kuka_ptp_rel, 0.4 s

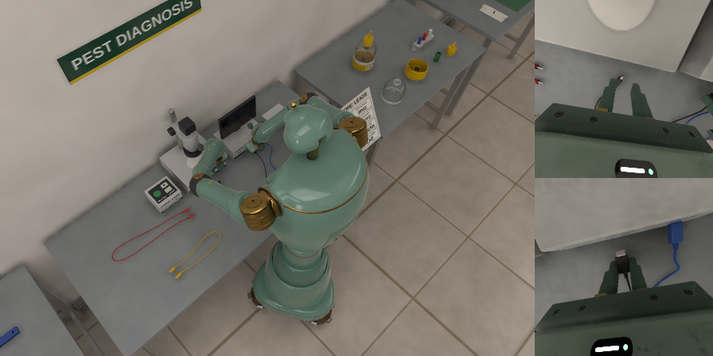R joints 72 18 -122 68 77 -48 84, 504 -151 41, 26 0 -97, 0 -100 0, 20. L joints 68 12 -100 61 91 -74 77, 513 84 97, 10 0 -99, 0 -100 0, 26. Torso joints 478. Base. Camera -465 669 1854, 38 -36 -85, -68 -73 0

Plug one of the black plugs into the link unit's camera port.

R: PTP_REL {A1 -0.53, A2 0.07, A3 0.88, A4 -3.44, A5 2.58, A6 1.06, A7 -5.08}
R: GRIP(0.0)
